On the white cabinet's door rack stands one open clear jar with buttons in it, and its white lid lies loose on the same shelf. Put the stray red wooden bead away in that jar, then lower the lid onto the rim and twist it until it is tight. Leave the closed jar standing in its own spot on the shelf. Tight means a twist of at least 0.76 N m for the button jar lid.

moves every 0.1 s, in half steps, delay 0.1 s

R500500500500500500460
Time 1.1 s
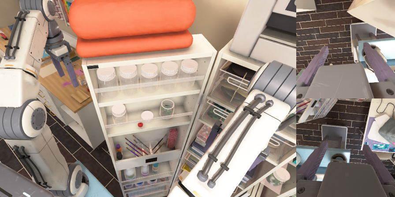C546 R549607298500600500577500436080e505582254 L427607374500600500577500436080e426582312

R499510511503494497460
R497524527509486492460
R496544551516476488486
R493562572525466483500
R492576589533458483500
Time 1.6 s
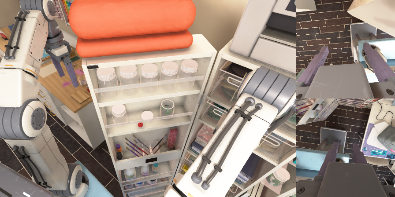C546 R548611304504600506582500443033e503582252 L427607374500600500577500436080e426582312

R490584598537454482500
R488586603541452483500
R485586602542450485500
R480582599543450489500
R472578593545450491500
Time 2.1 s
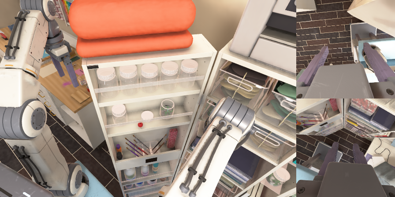C546 R546629324509594534596500473033e496582245 L427607374500600500577500436080e426582312

R462574585544450493500
R453570577546450498500
R444564569545452501500
R434560562545452503500
R425554554545452506500
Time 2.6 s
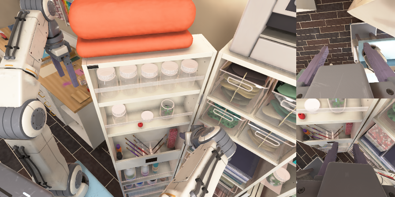C546 R537644340494579561600501509033e496582244 L427607374500600500577500436080e426582312

R417550548542452509500
R410546543542452512500
R404544538543450516500
R399540536543450519500
R400538534540452521500
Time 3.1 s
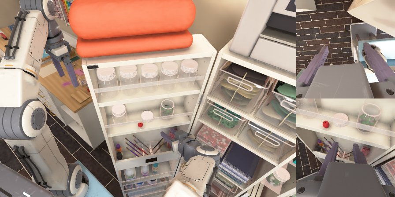C546 R519654350464557574590501543033e501582251 L427607374500600500577500436080e426582312

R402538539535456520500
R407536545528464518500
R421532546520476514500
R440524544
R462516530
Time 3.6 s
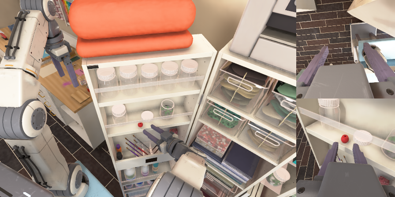C546 R500662359439536571576500565033e511586268 L427607374500600500577500436080e426582312

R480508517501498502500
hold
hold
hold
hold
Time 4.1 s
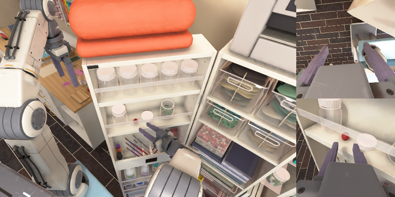C546 R497663362438534571575500566033e512587273 L427607374500600500577500436080e426582312

R498500501
R489504512504502502500
R478508524507506505500
R467514536509508508500
R461514544511510509500
R460516545511510509500
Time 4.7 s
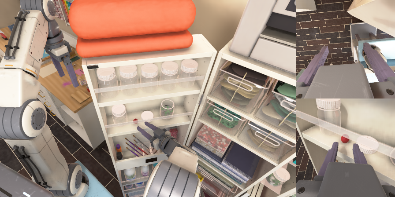C546 R494664365439531573577500564033e512588276 L427607374500600500577500436080e426582312

R460514545511508509500
R466512540509506508500
R473508533507504505500
R483504520
R492502509
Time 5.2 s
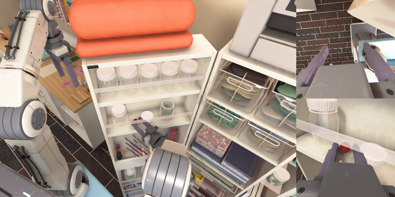C546 R487667374441522578580500560033e511592285 L427607374500600500577500436080e426582312

hold
hold
hold
R500500500500500500486
hold
hold
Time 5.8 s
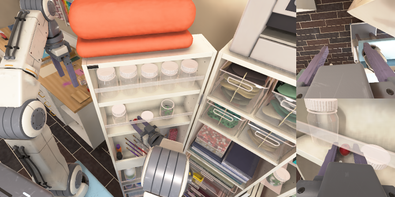C546 R486667375442521578580500560027e510593286 L427607374500600500577500436080e426582312

hold
R508494491
R519488473
R538484449
R555488426
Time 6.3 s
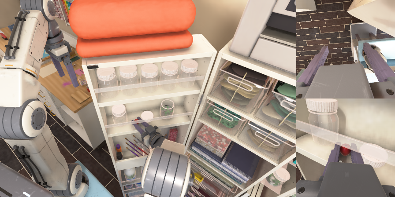C546 R487666373442521578580500560022e510592285 L427607374500600500577500436080e426582312

R570484419501504502500
R581476422500510500500
R583456447500520500500
R582436479500534500500
R580420508500542500500
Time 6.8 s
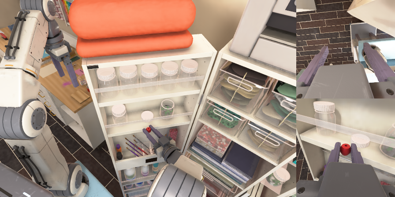C546 R502661359447521582584500554022e514588273 L427607374500600500577500436080e426582312

R579410524500548500500
R576412540503548500500
R571424558504542502500
R561446580507530502500
R548472599510518502500
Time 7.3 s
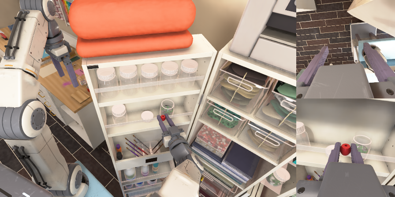C546 R518644366475520595597500526022e505583259 L427607374500600500577500436080e426582312

R535492605511508504500
R525502603513504502500
R516508586510502502500
R508514564508500501500
R500514540507500502500
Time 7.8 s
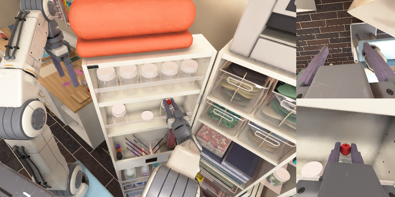C546 R524643385480513597598500520022e511587272 L427607374500600500577500436080e426582312

R498510520
hold
hold
hold
R500500500500500500514
R500500500500500500510
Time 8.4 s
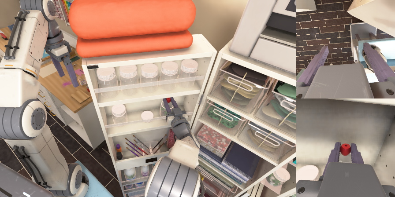C546 R524644389480510597598500520022e513589278 L427607374500600500577500436080e426582312

hold
hold
R499500496499500498500
R499498477496498498500
R501496452492496497540
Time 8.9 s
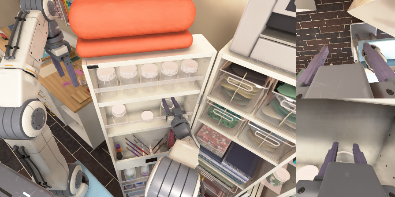C546 R524644389480510597598500520032e513589278 L427607374500600500577500436080e426582312

R502492419487494498540
R502492395482490497530
R493504382479488494500
R480522385476486494500
R457552410479486494500
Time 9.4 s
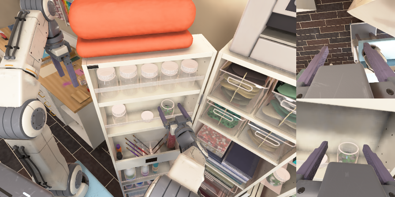C546 R524643373475519595597500525080e509585265 L427607374500600500577500436080e426582312

R438578440482486494500
R426594469485486495500
R424596491488488495500
R430576523490494498500
R444552551
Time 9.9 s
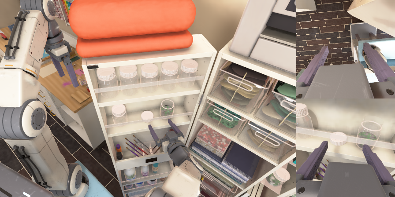C546 R513658361468532589594500534080e507584262 L427607374500600500577500436080e426582312

R460528561497502500500
R473514555499504498500
R485506534
R492502518500502500500
R497500505
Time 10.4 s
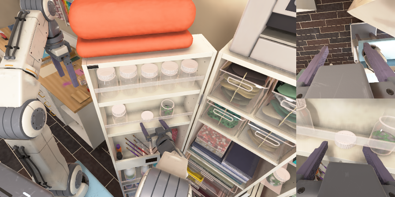C546 R504665371469535589594500533080e507586271 L427607374500600500577500436080e426582312

hold
hold
R496504514507500502500
R491508529512500505500
R485512544518500506500
R482512550519500507500
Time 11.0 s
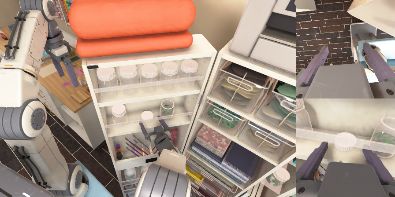C546 R503665374469532590594500533080e508587274 L427607374500600500577500436080e426582312

R484510546517500504500
R487508537511500504500
R491504523507500502500
hold
R498500504
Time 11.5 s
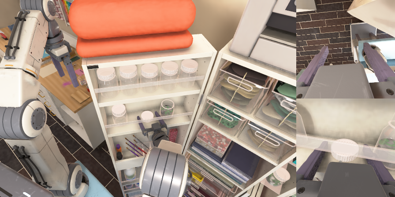C546 R500667382468522592594500533080e509592285 L427607374500600500577500436080e426582312

hold
hold
R500500500500500500475
hold
hold
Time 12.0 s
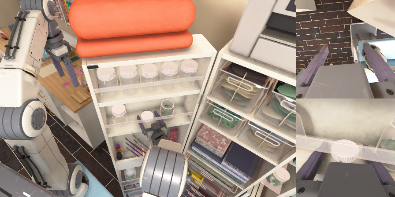C546 R500667383468521592594500533062e509593286 L427607374500600500577500436080e426582312

hold
R500498497 L497496500503500500500
R507490481500498500494 L489478499510500499500
R513484460500496500500 L479454497521500500500
R524484432500492500500 L468428490531500502500
R530490409500486500500 L466410485541500505500
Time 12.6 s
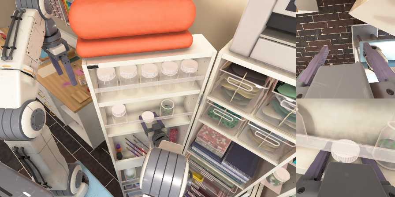C546 R501666380467521592594500534060e510591284 L426604374500600505577503436080e426582310

R536492395500482500500 L468400478545500506500
R539488395500482500500 L475396471548500506500
R549464419 L488396465546498505500
R559436452498498501500 L504400462545494501500
R567412482497506500500 L523410462542488493500
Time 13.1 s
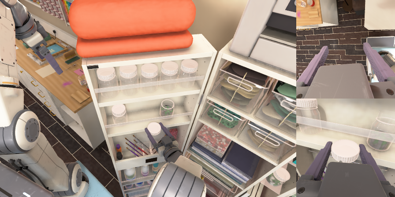C546 R509663361458521588590500543060e514588272 L420584369497594535577524441080e426582302

R571400505497510500500 L538420462537484484500
R566404531496514498500 L554436464530482474500
R555416555496516498500 L564448467522482468500
R536444582495518497500 L573464469514484461500
R521470601495518497500 L577474470508486457500
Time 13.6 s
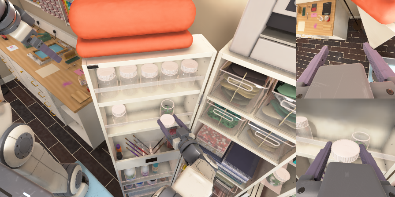C546 R522645363464523590593500537060e509584261 L428568362502582557586528457080e426582294

R509490611495516497500 L580486471499486456500
R503500611493514498500 L580492471493488456500
R497506592496510498500 L577498470488490458500
R496510569497508500500 L570502471486490462500
R495508541 L550502478488494474500
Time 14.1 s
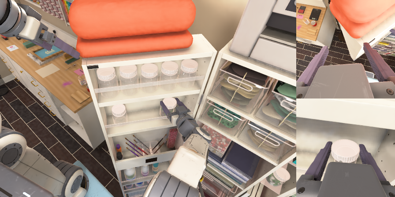C546 R525642384474528592596500528060e510586270 L444565356520579558594501466080e421583293

hold
hold
hold
L502500499
hold
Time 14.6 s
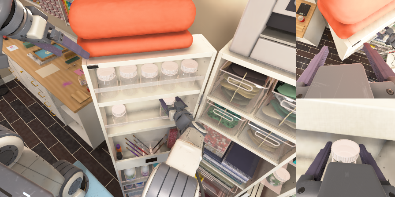C546 R524643389476528593597500525060e511587273 L450565353528579554594488469080e420583293

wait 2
R500502500
R498506501
R500508503
R498508501
R500506500
R502504496
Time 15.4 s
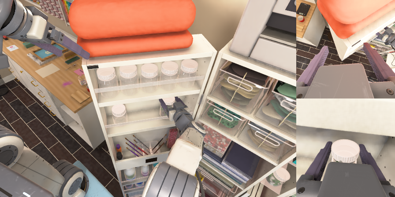C546 R524644389476528593597500525060e511588274 L450565353528579554594488468080e420583293

R502504496503500500500
R502506496507500502500
R500508497511500504500
R500510500513500502500
R500510500510500502500
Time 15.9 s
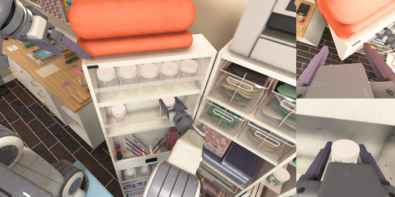C546 R524645389475525594597500525060e512588275 L450565353528579554594488468080e420583293

R500512500
R500510500
hold
hold
hold
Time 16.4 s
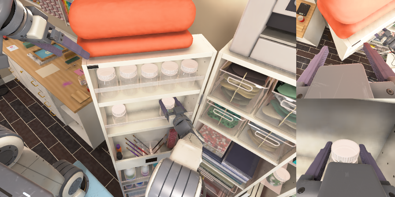C546 R524647389475521595597500525060e513589277 L450565353528579554594488468080e420583293

R500502500500500500520
hold
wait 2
R500504500497500500500
R500512500492500497500
R500524500483500496500
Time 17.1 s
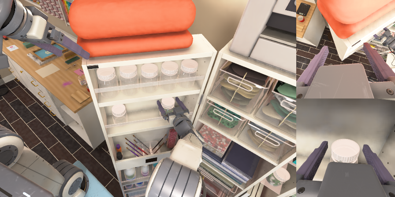C546 R524647389475521594597500525080e513589277 L450565353528579554594488468080e420583293

R500536500475500492500
R500544500469500492500 L510498494498498494500
R502546499468502490500 L531496481491494484500
R503540497472502492500 L551496470485492473500
R503530497479502494500 L565500460477490467500
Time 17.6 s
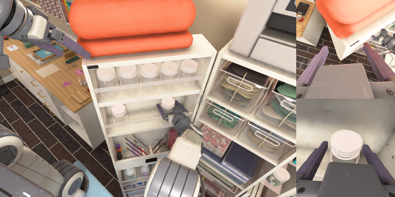C546 R524654389476538590597500525080e512589277 L452565352530579554594485470080e419583294

R503518500486500496500 L571510457470486468500
L573524459464484473500
R500504500497500500460 L568542465462482483500
R500502500500500500460 L560558478459480493500
R500490497500500500460 L556568489459476501500
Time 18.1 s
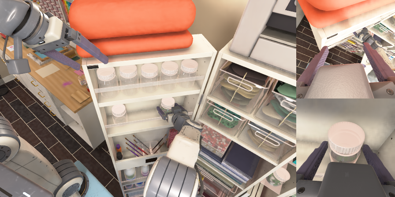C546 R525658389478547586597500525078e512589278 L465568344541582541591462485080e417583297

R500470494500500500490 L558572500460474505500
R502444490500500500490 L565574508462472508500
R503422485500500500490 L570572511465468509500
R505414478 L579572512468466509500
R507412468 L586570511469464510500
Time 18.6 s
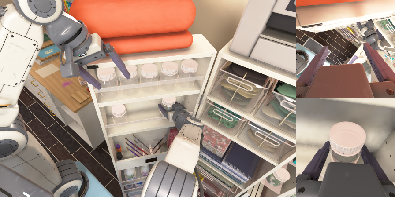C546 R525652387478547585597500525066e511587274 L478583344532592524593465513080e421582302

R507430444 L590570510471462509500
R511456414 L593572507474460509500
R512480392 L595574503477460510500
R515494379 L597576496478458511500
R511506377 L596578492481458511500
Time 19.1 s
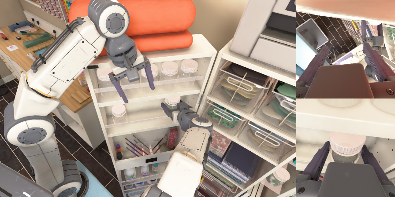C546 R526639374478547586597500525066e506583260 L496597346520597512587477543080e435582310

R506520381 L596582489484456512500
R499532388 L592586484485456513500
R495544396 L588588480486456512500
R494546413 L581592475488456513500
R492540433 L574596473490456513500
